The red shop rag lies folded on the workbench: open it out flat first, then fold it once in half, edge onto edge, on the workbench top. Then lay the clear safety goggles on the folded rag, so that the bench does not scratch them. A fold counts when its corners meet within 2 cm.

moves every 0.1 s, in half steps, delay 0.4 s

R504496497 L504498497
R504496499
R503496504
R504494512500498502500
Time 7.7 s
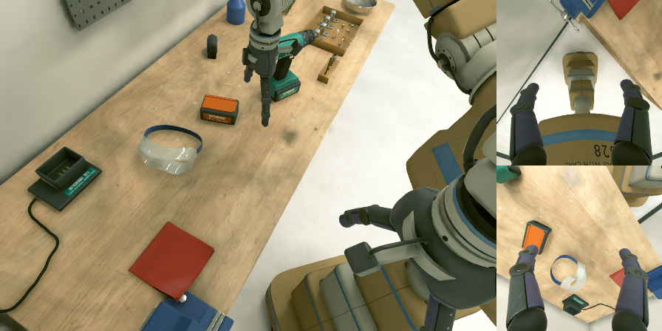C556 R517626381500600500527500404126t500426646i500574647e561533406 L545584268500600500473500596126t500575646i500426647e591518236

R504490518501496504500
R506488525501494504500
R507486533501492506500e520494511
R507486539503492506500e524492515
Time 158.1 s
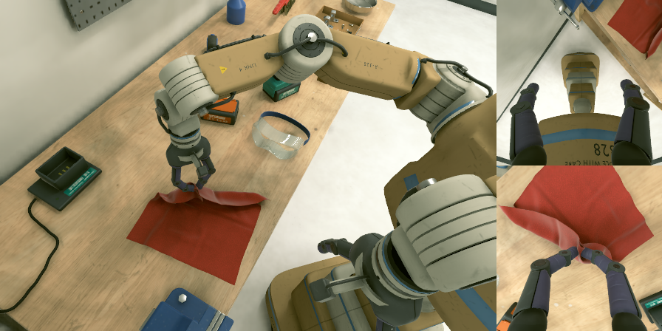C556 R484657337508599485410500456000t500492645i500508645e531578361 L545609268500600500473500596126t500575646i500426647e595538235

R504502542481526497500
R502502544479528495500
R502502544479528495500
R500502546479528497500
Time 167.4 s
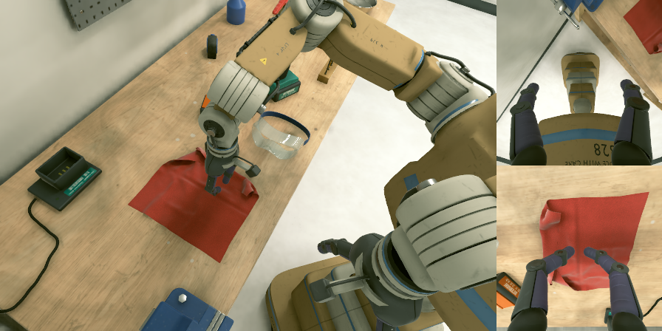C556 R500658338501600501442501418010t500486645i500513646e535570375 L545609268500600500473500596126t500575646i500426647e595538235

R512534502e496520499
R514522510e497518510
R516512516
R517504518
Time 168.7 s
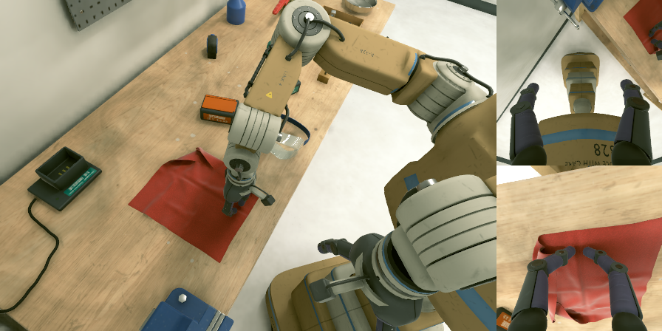C556 R510673334501600501437502423011t500486646i500514646e533579374 L545609268500600500473500596126t500575646i500426647e595538235

R502496500
hold
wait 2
R504498497
R504500497
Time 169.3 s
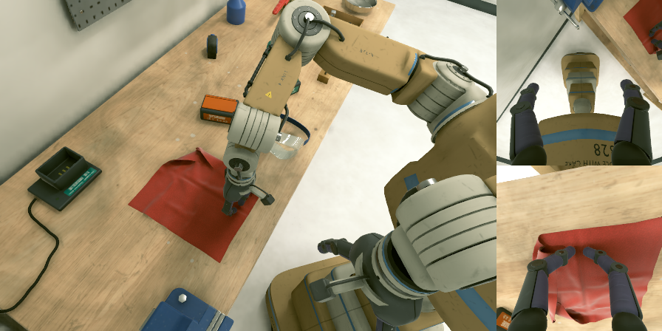C556 R509674334501600501437502423011t500486646i500514646e533579375 L545609268500600500473500596126t500575646i500426647e595538235

hold
R502500500
R502502500
Rt500497500i500503500
R506500501i500504500
R506500503t500494500i500507501
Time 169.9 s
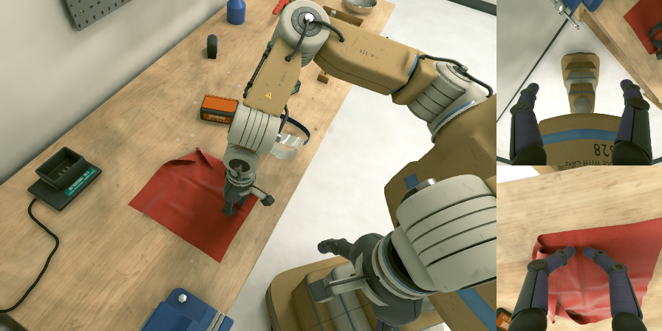C556 R509674334501600501437502423011t500486646i500514646e533579374 L545609268500600500473500596126t500575646i500426647e595538235

R509500505t500494500i500507501
R509500505t500491500i500510501
R509500505t500492500i500510501
R507500505t500491500i500512501
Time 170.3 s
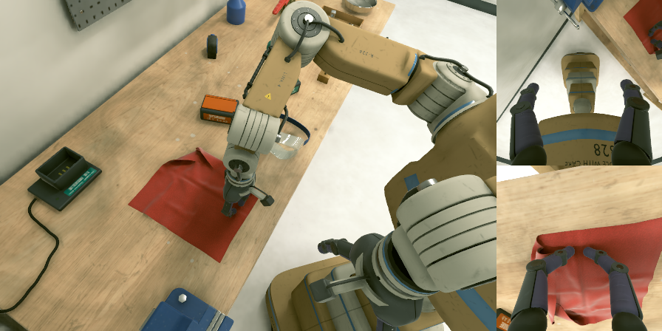C556 R509674334501600501437502423014t500484646i500514646e533580375 L545609268500600500473500596126t500575646i500426647e595538235

R506500503i500511501
R506500503i500513501
R506498503t500500501i500512501
R507500505t500498500i500513501
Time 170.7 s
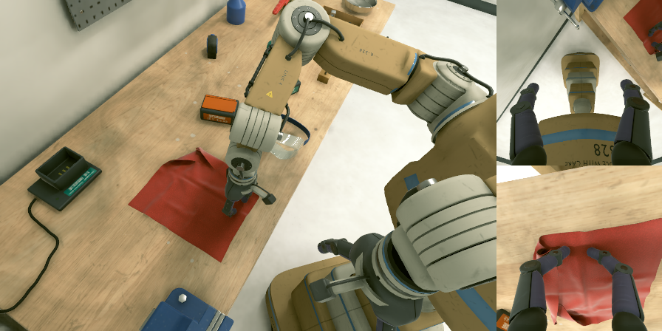C556 R510675335501600501437502423028t500476646i500521646e533580376 L545609268500600500473500596126t500575646i500426647e595538235

R507500505t500499500i500511501
R509500505t500495500i500512501
R506500503
R506498503t500495500i500511501
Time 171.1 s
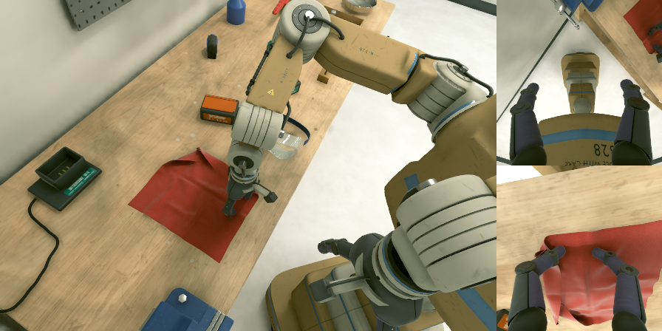C556 R511674336501600501437501423043t500470646i500530646e533580377 L545609268500600500473500596126t500575646i500426647e595538235

R506500503
R508500503t500495500i500509501
R509500505502500498500
R507500505t500495500i500507500
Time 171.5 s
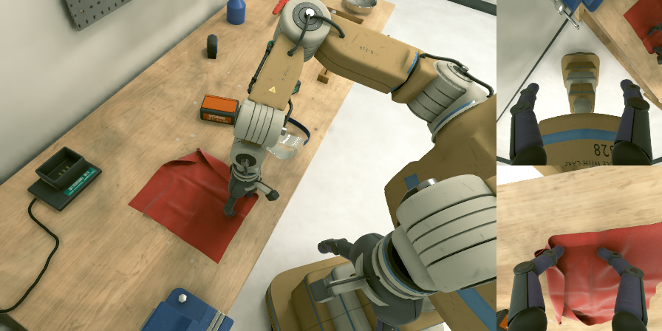C556 R512674338501600501437501423055t500466646i500538646e534580379 L545609268500600500473500596126t500575646i500426647e595538235

R506500503i500505500
R506500503t500495500i500506500
R506498503t500496500
R509500505t500494500i500507500
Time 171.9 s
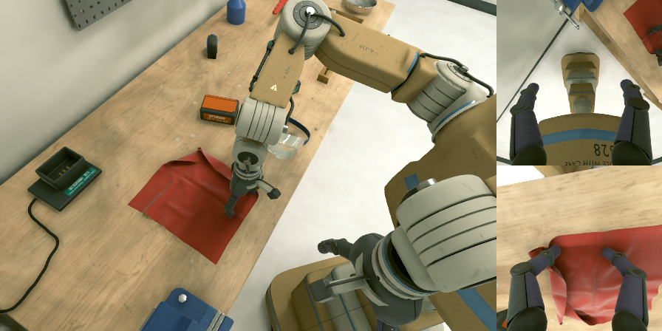C556 R513674339501600501437501423067t500461646i500545646e534580380 L545609268500600500473500596126t500575646i500426647e595538235

R509500505i500505500
R507498505t500495500i500506500
R506498503i500504501
R506500503t500495500i500505500
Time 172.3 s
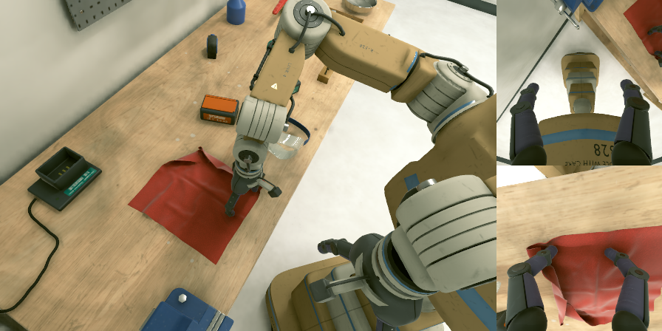C556 R514674340501600501437502423077t500456646i500550646e535580381 L545609268500600500473500596126t500575646i500426647e595538235

R508500503i500504500
R509500505t500495500i500505500
R507498505
R506498503t500495500i500505500
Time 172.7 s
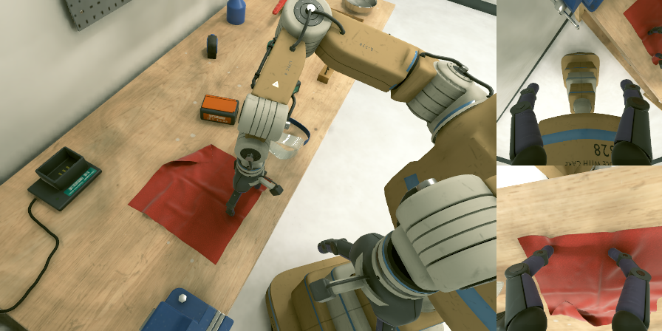C556 R515674341501600501437502423088t500450646i500555646e535580382 L545609268500600500473500596126t500575646i500426647e595538235

R506500503t500496500
R509500505t500494500i500505500
R509500505t500496500
R507498505t500495500i500504501
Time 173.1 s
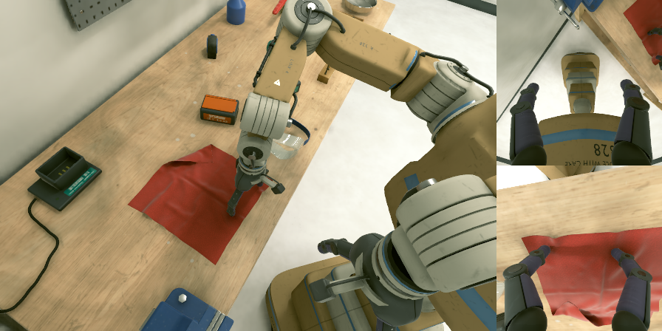C556 R516674342501600501437502423099t500445646i500560646e536580384 L545609268500600500473500596126t500575646i500426647e595538235

R506498503
R506500503t500495500i500504500
R509500505
R509500505t500495500i500505500
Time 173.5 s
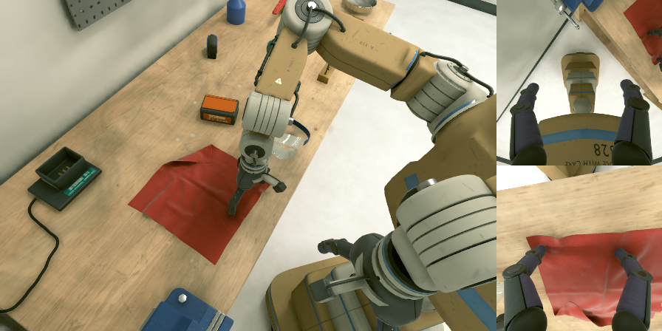C556 R517674343501600501437502423111t500438646i500566646e536580385 L545609268500600500473500596126t500575646i500426647e595538235

R507500505i500503500
R506498503t500495500i500504500
R506500503t500497500i500502500
R506500503t500497500i500502501
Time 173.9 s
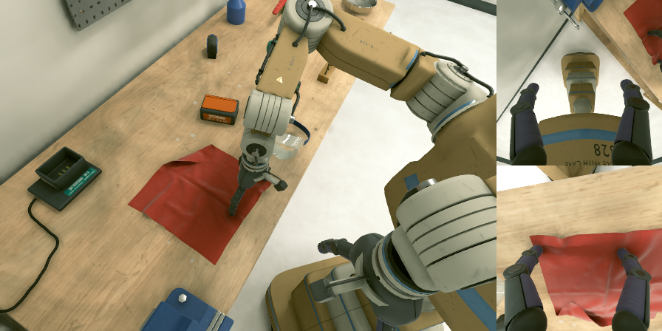C556 R518674344501600501437502423121t500433646i500571646e536580386 L545609268500600500473500596126t500575646i500426647e595538235

R506498503i500500501
R506498503i500498501
Ri500496501
Ri500495502
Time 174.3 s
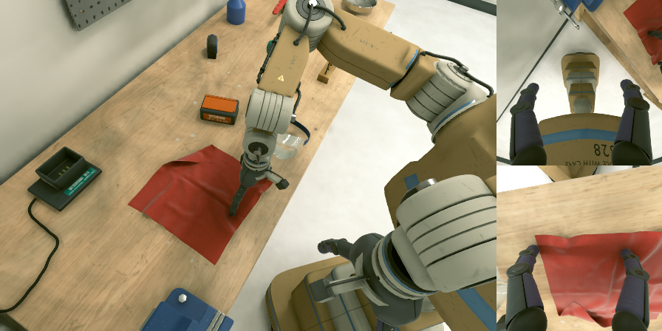C556 R518675345501600501437502423126t500427646i500577645e537580387 L545609268500600500473500596126t500575646i500426647e595538235

Ri500495502
Ri500494502
R502496500500500500500i500494502
R502488500i500494502
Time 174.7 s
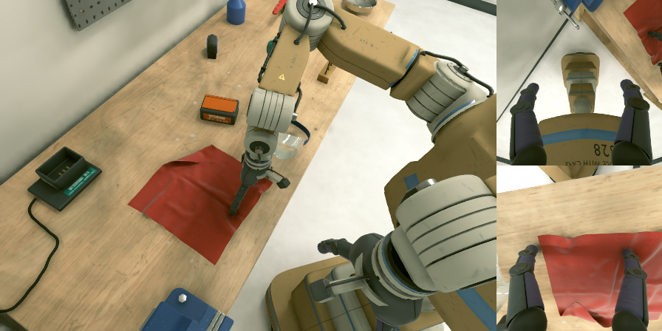C556 R519675346501600501437502423126t500425646i500578645e537580388 L545609268500600500473500596126t500575646i500426647e595538235

R502478500t500506500i500491501
R502466500502496500500t500512500i500488500
R498458500502494500500t500511500i500490499
R495464505502490500500t500509500i500491499
R491474507500484500500t500507500i500490500
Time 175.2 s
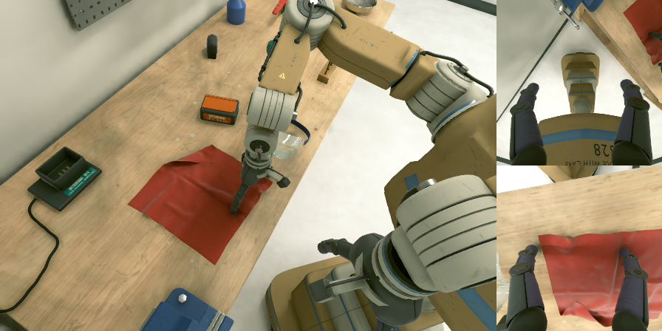C556 R519674346501600501437501423126t500425646i500573647e538580389 L545609268500600500473500596126t500575646i500426647e595538235

R487486512500480500500t500506500i500489500
R486492512500478500500t500506500i500489500
R484494512502476500500t500506500i500489500
R484494512502478500500t500507500i500489500
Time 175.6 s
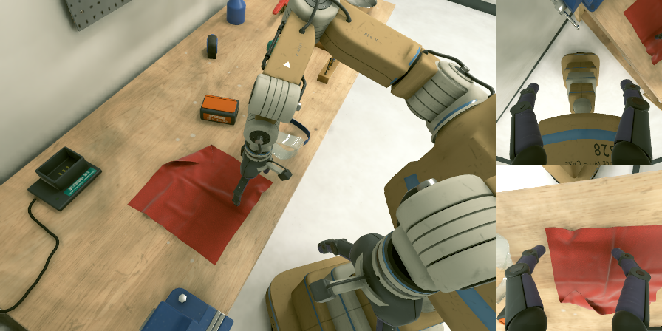C556 R518667346501600502440502420104t500439646i500560647e539576389 L545609268500600500473500596126t500575646i500426647e595538235

R486492512500478502500t500508500i500488500
R486492514500478502500t500508500i500488500
R486492514500476500500t500508500i500488500
R486494512500476500500t500508500i500488500
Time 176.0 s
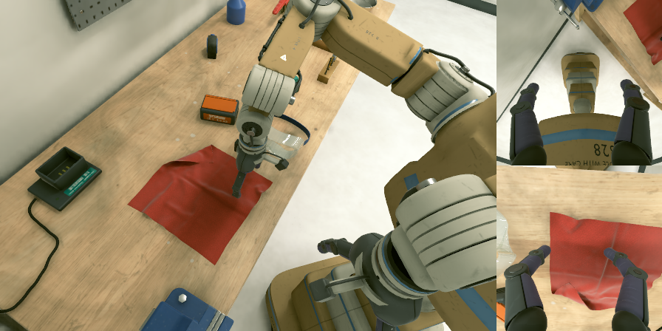C556 R515665349501600502454502411083t500447646i500546647e539575390 L545609268500600500473500596126t500575646i500426647e595538235

R484494512500478502500t500511500i500487500
R484494514502478502500t500512500i500487500e499492494
R486492514502476500500t500512500i500492500
R486492512500476500500t500513499i500494499
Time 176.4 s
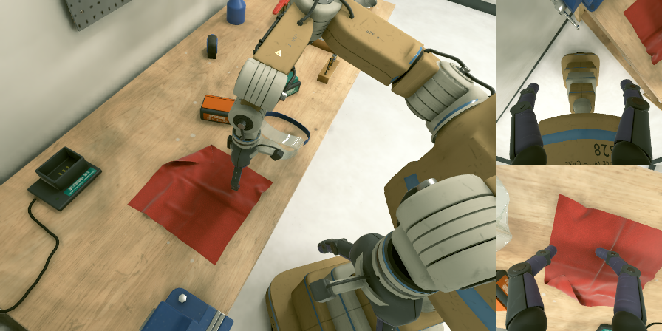C556 R511664353501600502470502405059t500457646i500532647e540575391 L545609268500600500473500596126t500575646i500426647e595538235

R486492512500478500500t500513499i500496499
R486492512500478502500t500504499i500493498
R486494514500478502500t500512495i500478491
R484494514502478500500t500503499i500496499
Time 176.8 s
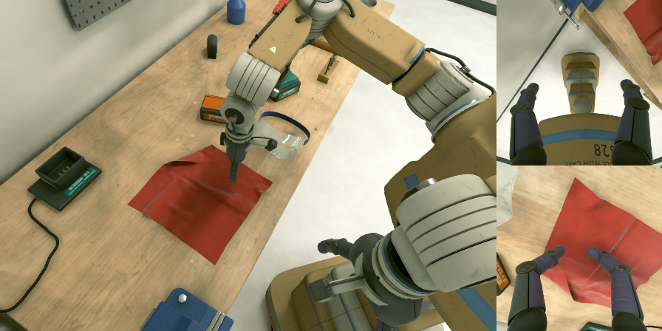C556 R507664356500600503486503401030t500471647i500518647e540573390 L545609268500600500473500596126t500575646i500426647e595538235

R486492512502476500500t500514495i500484492
R486492512500476502500t500498503i500511505
R486494514500478502500t500502500i500499500
R486494514500478500500t500496503i500511504
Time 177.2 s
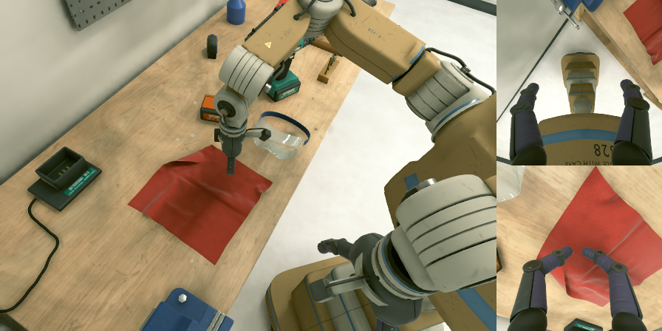C556 R503663359500600502503502400008t500483644i500508644e540573391 L545609268500600500473500596126t500575646i500426647e595538235

R486492512500476500500
R486492512502476502500
R486492512502478502500i500503501
R484492512500478500500
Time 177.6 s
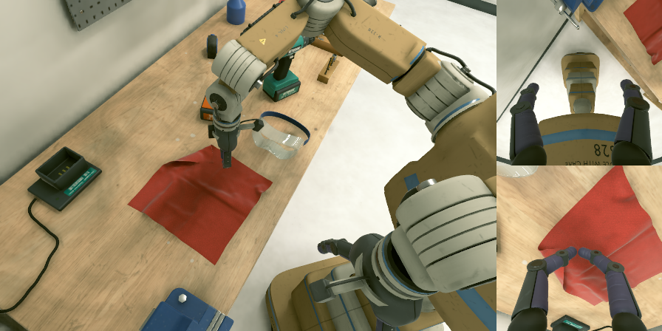C556 R499662362499600503520503402002t500488644i500506644e540572390 L545609268500600500473500596126t500575646i500426647e595538235

R486494514500478500500
R487498512500480502500
R491502507500484502500
R497508505502490500500
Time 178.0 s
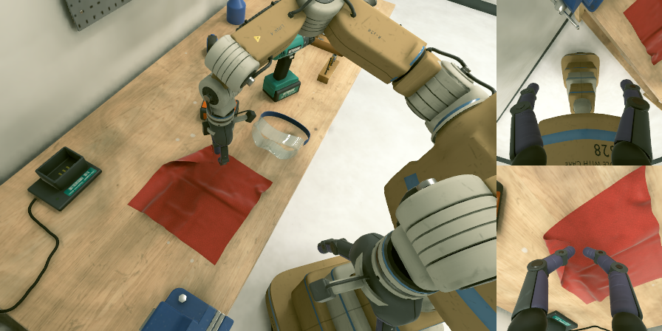C556 R496661365499600503537503407012t500485646i500514646e540572389 L545609268500600500473500596126t500575646i500426647e595538235

R500514502
R502518500
R504520499e494524503
R504520499e494526503
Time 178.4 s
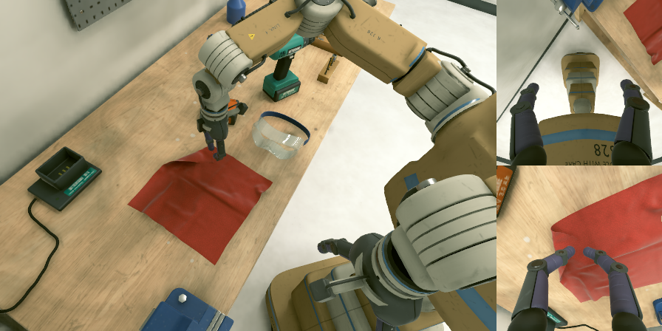C556 R492662368498600502550503413012t500485646i500514647e540572388 L545609268500600500473500596126t500575646i500426647e595538235

R504520497e494524499
R504520497e494522497
R504518499
R504516499
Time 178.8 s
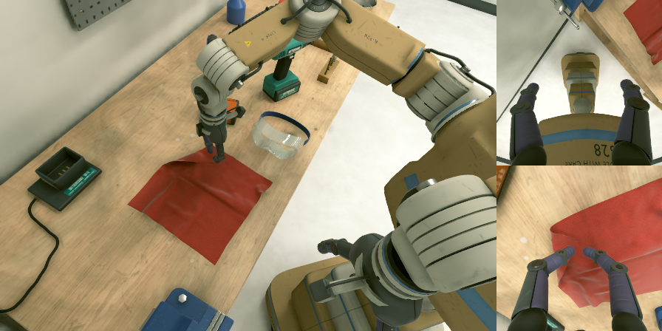C556 R492666368499600503552503414012t500485646i500514647e538575388 L545609268500600500473500596126t500575646i500426647e595538235

R502510498
R502506498
R504502499
R504498499
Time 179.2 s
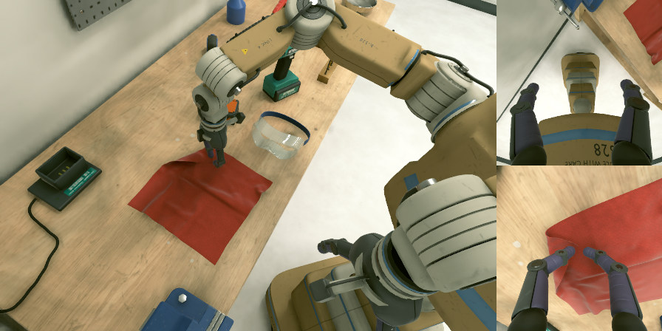C556 R492671368499600503552503414012t500485646i500514647e538579388 L545609268500600500473500596126t500575646i500426647e595538235

hold
hold
R504498497
R504498497498500500500
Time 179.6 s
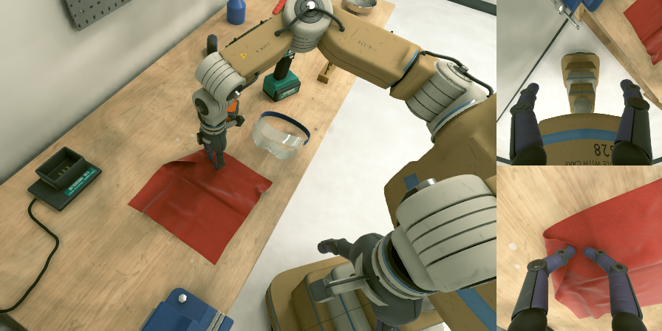C556 R492673368499600503552503414012t500485646i500514647e537580388 L545609268500600500473500596126t500575646i500426647e595538235

R504500497
R504500499
R504500499
R504500499
R502500500t500497500i500503500
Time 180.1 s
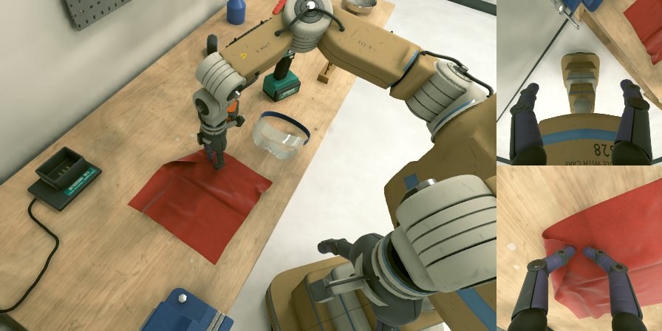C556 R492673368498600502552503414012t500485646i500514647e537581388 L545609268500600500473500596126t500575646i500426647e595538235

R500500502
R501500504498500500500t500494500i500505500
R501500506t500494500i500505500
R501500506t500491500i500508500
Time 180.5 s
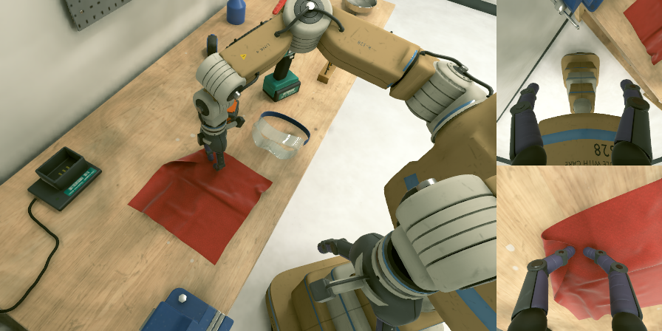C556 R492674368498600502552503414012t500485646i500514647e537581389 L545609268500600500473500596126t500575646i500426647e595538235

R499500506t500491500i500508500
R499500504t500490501i500510501
R501500504t500492501i500509501
R501498504t500490500i500511501
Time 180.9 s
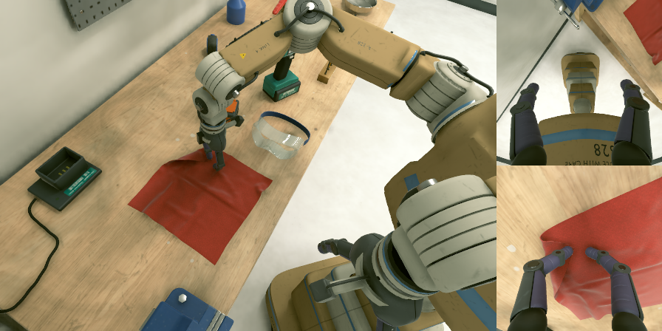C556 R491674369498600501552502414021t500481645i500518646e538581389 L545609268500600500473500596126t500575646i500426647e595538235

R499500506t500492500i500511501
R499500504t500491500i500513501
R501500504500500500500i500511501
R501500504i500513501
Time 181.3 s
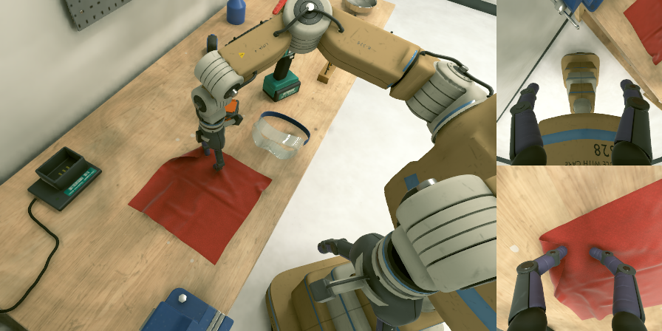C556 R491674370498600501552502414036t500472646i500525646e537582389 L545609268500600500473500596126t500575646i500426647e595538235

R501498504t500500501i500504501
R501498504500500500500t500501500i500504501
R501500504t500501500i500501501
R501500506t500498500i500503500
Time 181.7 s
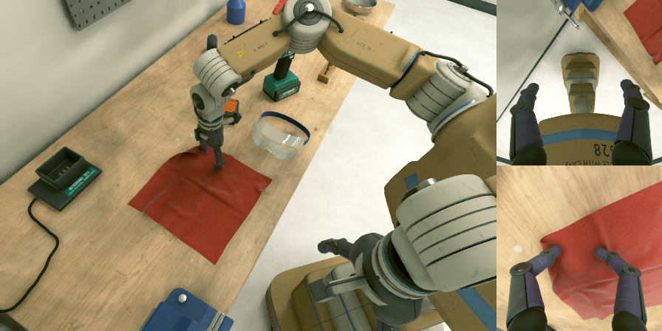C556 R490674372499600501551501414055t500462646i500533646e537582389 L545609268500600500473500596126t500575646i500426647e595538235

R499500506t500497500
R499500506t500494500i500505500
R499500506t500494500
R501498506t500491501i500506501
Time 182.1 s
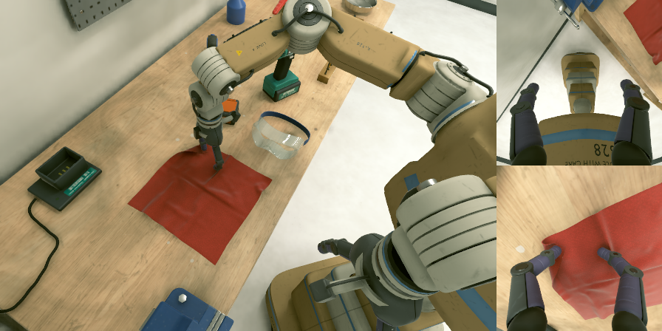C556 R489674372499600500551501414058t500463646i500537646e537582389 L545609268500600500473500596126t500575646i500426647e595538235

R501498506t500493500i500506501
R501500506t500491500i500508501
R501500504i500507500
R501500504t500492500i500510500
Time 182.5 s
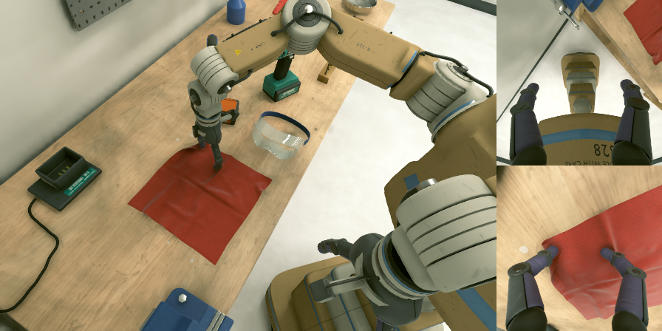C556 R488674374499600500551501414069t500457646i500543646e537582389 L545609268500600500473500596126t500575646i500426647e595538235

R501500504i500509500
R501500506500500500500t500493499i500512499
R501498506t500495499
R501498504t500494499i500510499
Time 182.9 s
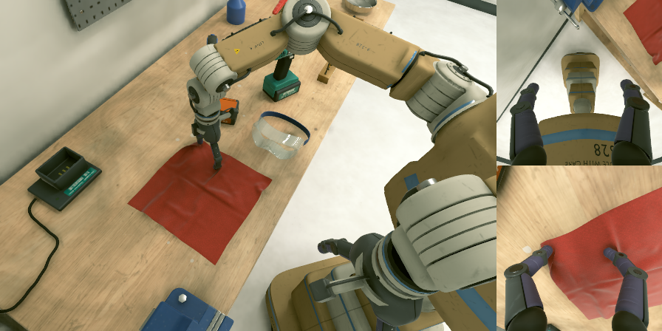C556 R488674375499600500551501414083t500448646i500548647e537582389 L545609268500600500473500596126t500575646i500426647e595538235

R501498504i500503500
R499498504t500494500
R499498504t500496500i500498501
R501500506t500495500i500501501
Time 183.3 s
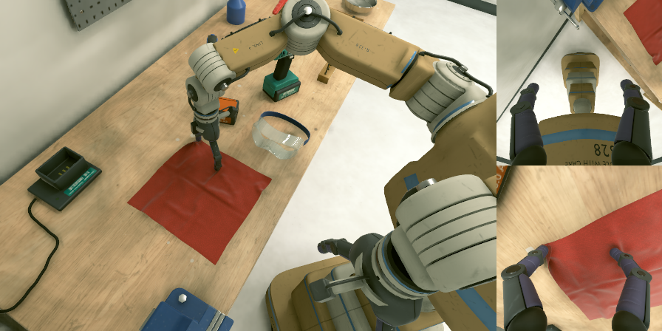C556 R487674376499600500551500414101t500441645i500559646e537583389 L545609268500600500473500596126t500575646i500426647e595538235

R501500506
R501500506t500495499i500504500
R501500506
R501500506t500494499i500506500
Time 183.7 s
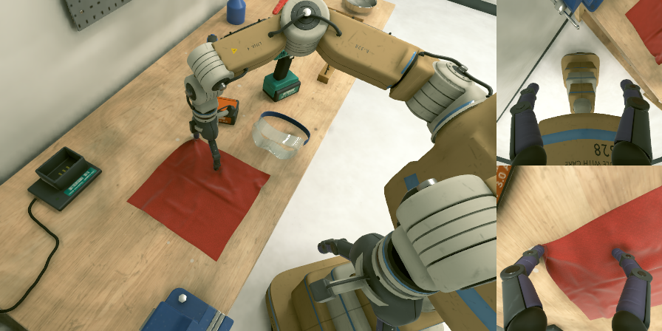C556 R486675377499600500551500414109t500436645i500561646e537583388 L545609268500600500473500596126t500575646i500426647e595538235

R501498504t500496500
R501498504t500499501i500506500
R501498504t500501502
R500498502t500499501i500505500
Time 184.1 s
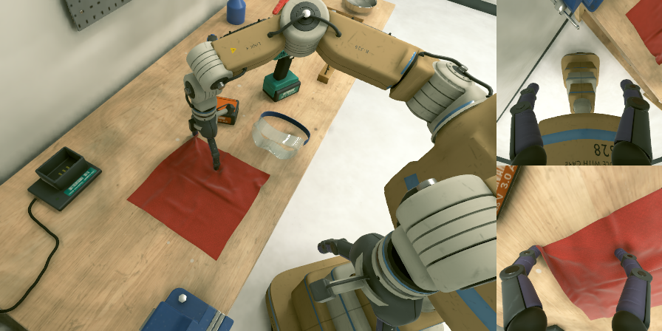C556 R486675379499600500551500414119t500431644i500566646e537583388 L545609268500600500473500596126t500575646i500426647e595538235

R500500502t500499501
R501498504t500498500i500503500
R500498502i500501501
Ri500499501
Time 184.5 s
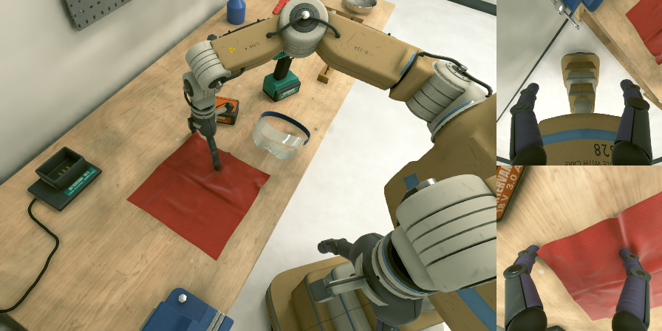C556 R485675380499600500551500414126t500428646i500574646e536584388 L545609268500600500473500596126t500575646i500426647e595538235

R504498499t500499500
Ri500496502
Ri500495502
Rt500500501i500494502
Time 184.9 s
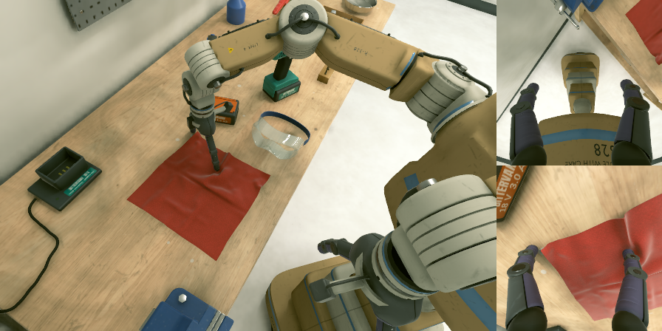C556 R484675381499600500551500414126t500426646i500579645e536584387 L545609268500600500473500596126t500575646i500426647e595538235

Ri500494502
Ri500494502
Rt500501500i500494502
R502500500i500494502
Ri500494502
Ri500493502
Rt500501500
